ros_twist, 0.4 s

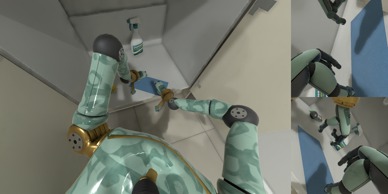R 445 122 68, 42 24 -88, 53 72 45, 31, tips 13 9 104, 13 70 105, 5 37 63. L 467 257 69, 34 38 -86, -84 53 -10, 32, tips 12 -9 105, 13 -70 105, 5 -37 62. Camera 111 31 576, 42 22 -88, 47 -89 0

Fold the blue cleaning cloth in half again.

right_twist: {linear: {x: -0.008, y: 0.061, z: -0.005}, angular: {x: -0.44, y: -0.31, z: 0.46}}
right_gripper: {position: 0.031}
right_thumb: {thumb_x: 0.000, thumb_y: 0.000, thumb_z: 0.000}
right_index: {index_x: 0.000, index_y: 0.000, index_z: 0.000}
right_middle: {middle_x: 0.000, middle_y: 0.000, middle_z: 0.000}
left_twist: {linear: {x: 0.044, y: -0.043, z: -0.004}, angular: {x: 0.02, y: 0.09, z: -0.66}}
left_gripper: {position: 0.032}
left_thumb: {thumb_x: 0.000, thumb_y: 0.000, thumb_z: 0.000}
left_index: {index_x: 0.000, index_y: 0.000, index_z: 0.000}
left_middle: {middle_x: 0.000, middle_y: 0.000, middle_z: 0.000}
